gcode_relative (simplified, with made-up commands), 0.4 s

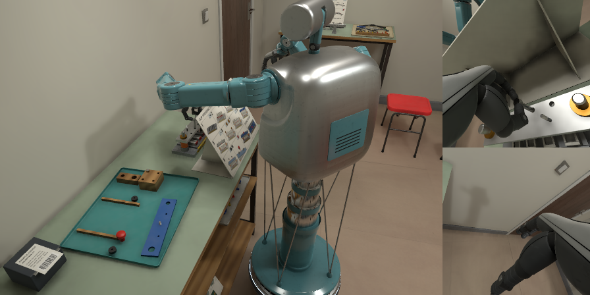R 515 -181 242, 0 0 -100, 100 0 0, 96, tips 15 -12 123, 21 106 124, 4 106 125. L 469 287 128, -1 -4 -100, 51 86 -4, 3, tips 18 -33 106, 18 -58 108, 7 -44 63. Base. Camera -771 836 898, 72 -40 -57, -50 -86 -3

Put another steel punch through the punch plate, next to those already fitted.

T2 G91 G1 X0.1 Y-1.1 Z-9.4 A0.1 B-0.2 C0.0 S0.0
